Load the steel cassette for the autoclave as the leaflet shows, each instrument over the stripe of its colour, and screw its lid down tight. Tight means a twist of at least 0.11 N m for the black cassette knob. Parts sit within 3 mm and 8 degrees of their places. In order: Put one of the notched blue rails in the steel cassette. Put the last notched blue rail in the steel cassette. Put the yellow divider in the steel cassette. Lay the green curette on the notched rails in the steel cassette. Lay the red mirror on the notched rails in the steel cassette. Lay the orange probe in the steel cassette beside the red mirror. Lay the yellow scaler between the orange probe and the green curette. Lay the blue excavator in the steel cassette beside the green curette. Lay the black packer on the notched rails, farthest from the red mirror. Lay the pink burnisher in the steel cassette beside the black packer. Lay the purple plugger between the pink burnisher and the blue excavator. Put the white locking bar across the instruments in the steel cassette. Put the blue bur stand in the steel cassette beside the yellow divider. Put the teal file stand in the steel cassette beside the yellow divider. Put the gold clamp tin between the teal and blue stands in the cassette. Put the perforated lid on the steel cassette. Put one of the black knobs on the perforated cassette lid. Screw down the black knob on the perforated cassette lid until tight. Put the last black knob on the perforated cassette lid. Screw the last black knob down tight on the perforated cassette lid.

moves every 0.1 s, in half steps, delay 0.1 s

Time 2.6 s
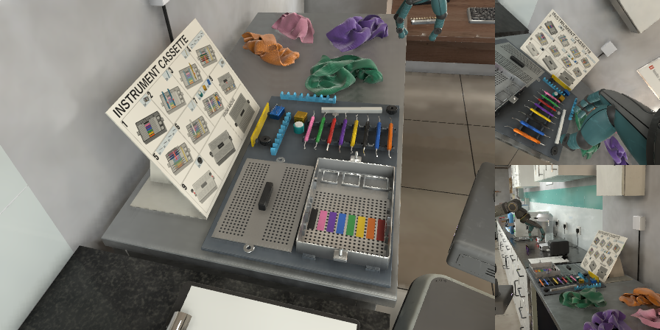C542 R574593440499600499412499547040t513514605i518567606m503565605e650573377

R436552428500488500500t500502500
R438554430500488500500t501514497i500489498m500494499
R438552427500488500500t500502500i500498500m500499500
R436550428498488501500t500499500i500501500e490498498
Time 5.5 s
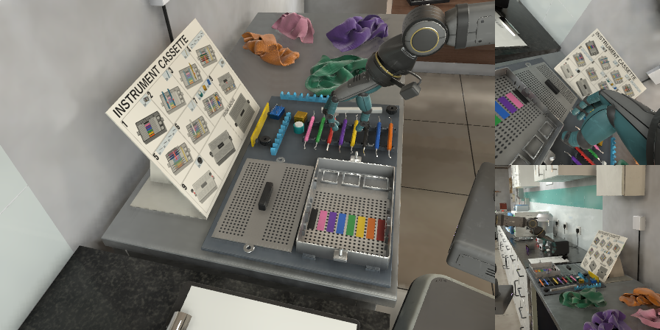C542 R536620411499600498404500528032t513517604i518562605m503562605e637569386

R444522598
R445522596
R444520595
R443522593
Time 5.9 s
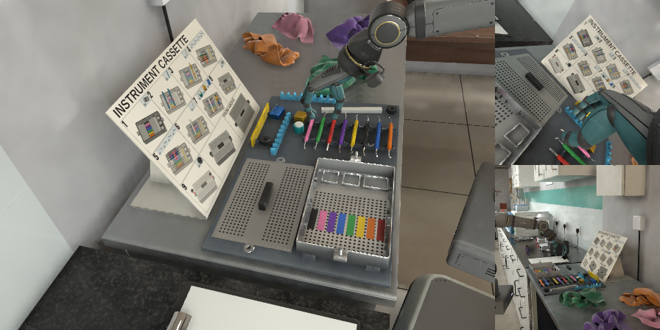C542 R526624427499600498404500528032t513517604i518562605m503562605e628569402

R443522593
R444526592
R445538584
R446552569
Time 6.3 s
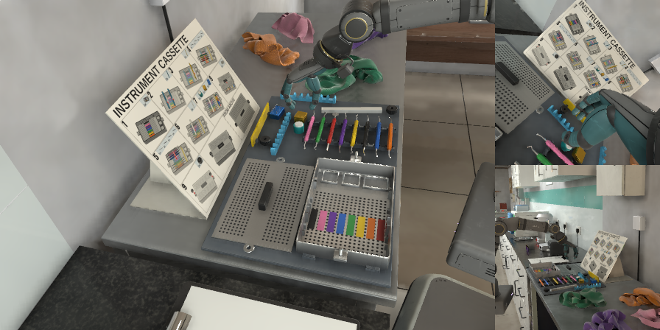C542 R517627443499600497404500528032t513517604i518562605m503562605e618574417

R453552553502500499500
R464542538
R478526521e480524522
R492512509501500502500
